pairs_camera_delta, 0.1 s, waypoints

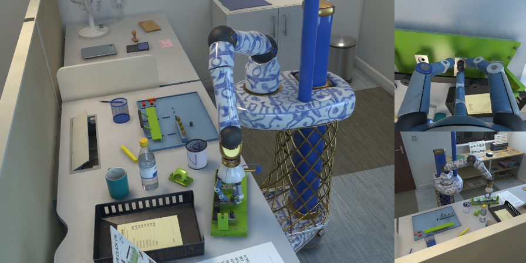R 120 227 1564, 6 84 54, -50 49 -71, 26, tips 0 -21 146, 18 11 146, -18 11 147. Base. Camera 1106, -6 -84 -54

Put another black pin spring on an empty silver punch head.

position x=-1 y=-10 z=-6 grip=+1 thumb thumb_x=+0 thumb_y=+0 thumb_z=+0 index index_x=+0 index_y=+0 index_z=+0 middle middle_x=+0 middle_y=+0 middle_z=+0 | base forward=+0 left=+0 turn_left=+0.0
